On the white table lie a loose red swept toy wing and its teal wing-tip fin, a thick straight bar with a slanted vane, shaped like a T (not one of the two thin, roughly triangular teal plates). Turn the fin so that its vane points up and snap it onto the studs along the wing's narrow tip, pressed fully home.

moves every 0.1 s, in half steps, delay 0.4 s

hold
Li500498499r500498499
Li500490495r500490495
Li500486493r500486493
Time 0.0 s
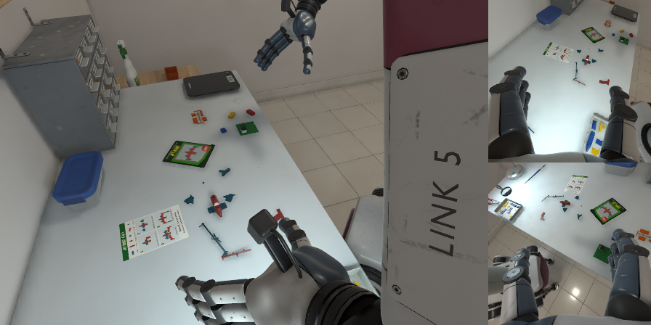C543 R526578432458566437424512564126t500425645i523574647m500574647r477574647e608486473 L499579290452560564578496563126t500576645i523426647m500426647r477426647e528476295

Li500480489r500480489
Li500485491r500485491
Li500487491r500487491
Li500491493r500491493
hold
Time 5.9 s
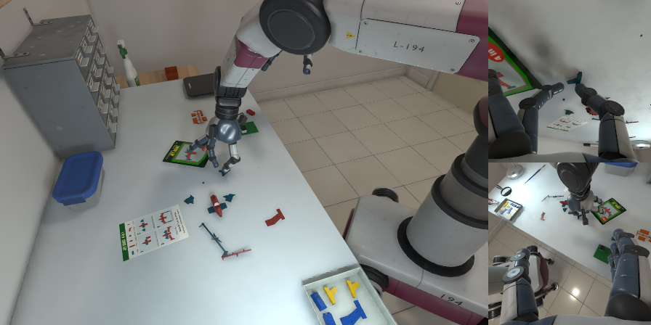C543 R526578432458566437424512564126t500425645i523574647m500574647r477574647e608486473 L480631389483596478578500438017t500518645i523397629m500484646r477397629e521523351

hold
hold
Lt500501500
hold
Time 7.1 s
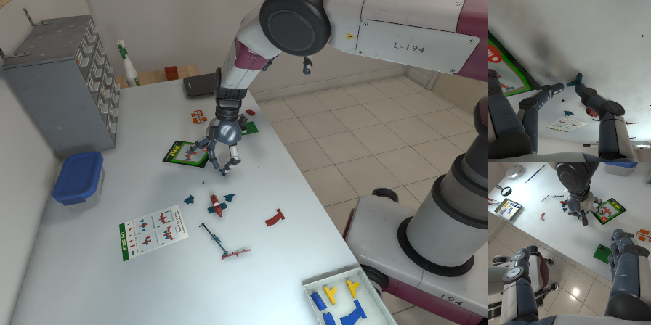C543 R526578432458566437424512564126t500425645i523574647m500574647r477574647e608486473 L481632389482596478578500438017t500518645i523397629m500484646r477397629e521522351

L509500492
L510498494t500499499
L507498496
L505498496
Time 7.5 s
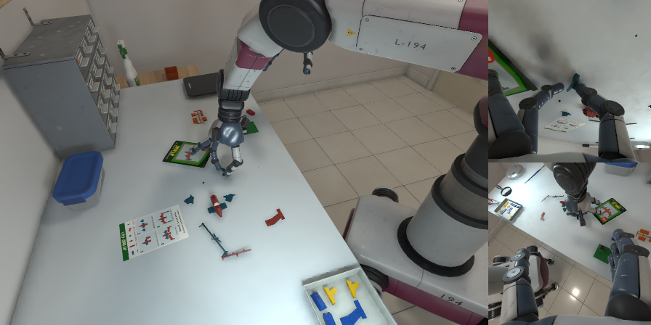C543 R526578432458566437424512564126t500425645i523574647m500574647r477574647e608486473 L482632387482596478578500437018t500519645i523397629m500484646r477397629e521521350

hold
hold
hold
L502500499504502505500
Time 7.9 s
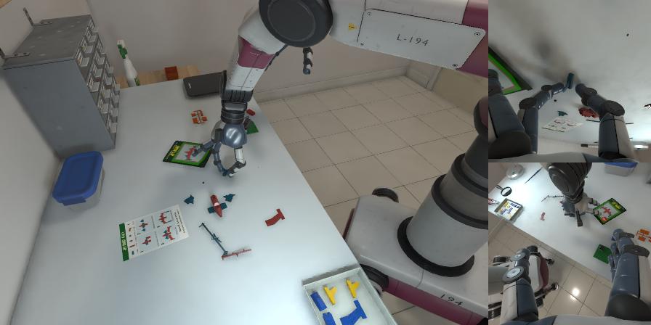C543 R526578432458566437424512564126t500425645i523574647m500574647r477574647e608486473 L484632386482596478578500437017t500518645i523397629m500484646r477397629e521519350

L505500496509504511500
L505500496511506512500
L505500496509506511500
L502500496505504506500
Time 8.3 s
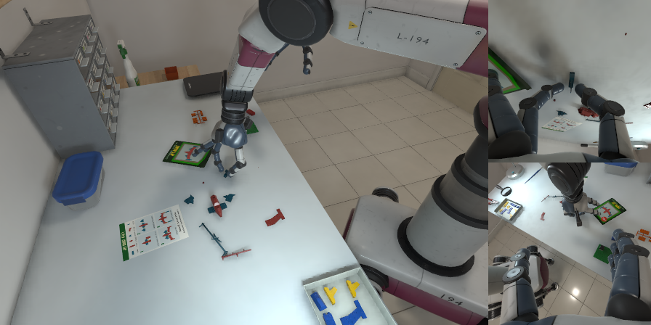C543 R526578432458566437424512564126t500425645i523574647m500574647r477574647e608486473 L484632386481596479578502437017t500518645i523397629m500484646r477397629e521518350

hold
hold
Lt500497500m500504500
Lt500496500m500505500
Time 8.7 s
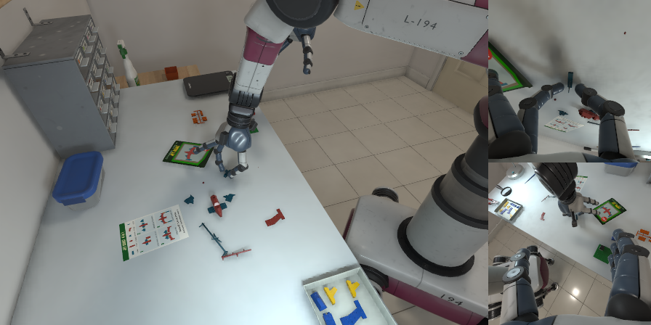C543 R526578432458566437424512564126t500425645i523574647m500574647r477574647e608486473 L485632385474595486575511435017t500518645i523397629m500484646r477397629e522513350

Lm500505500
Lt500496500m500505500
Lt500496500m500505500
Lt500496500m500505500
Lt500496500m500505500
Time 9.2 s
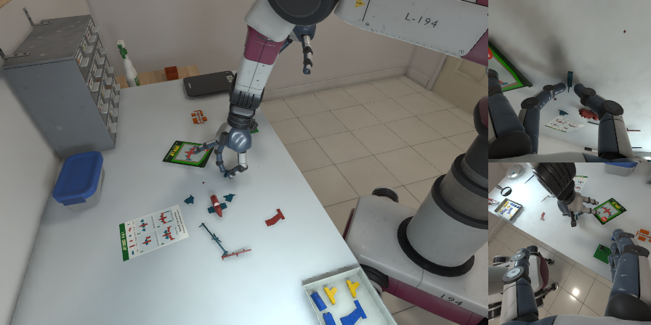C543 R526578432458566437424512564126t500425645i523574647m500574647r477574647e608486473 L485632385474595486575511435011t500515645i523397629m500487647r477397629e522512350

Lt500496500m500504500
Lt500496500
Lt500497499i500501501m500506497r500501501
Lt500492496i500505504m500515492r500505504
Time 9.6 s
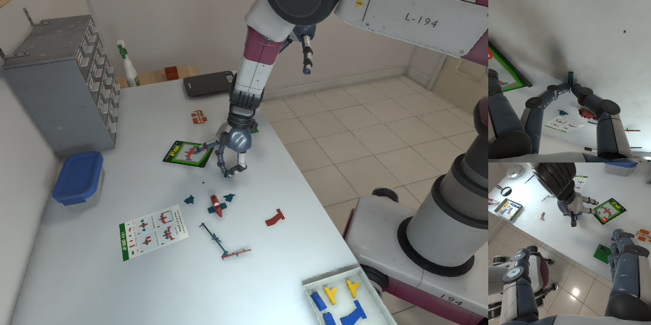C543 R526578432458566437424512564126t500425645i523574647m500574647r477574647e608486473 L485632385474595486575511435001t500511645i523397629m500492647r477397629e522513350

Lt500487493i500506505m500523487r500506505
Lt500486493i500506505m500523487r500506505
Lt500486493i500506505m500523487r500506505
L500496500i500506505r500506505
L500486500i500507505r500507505
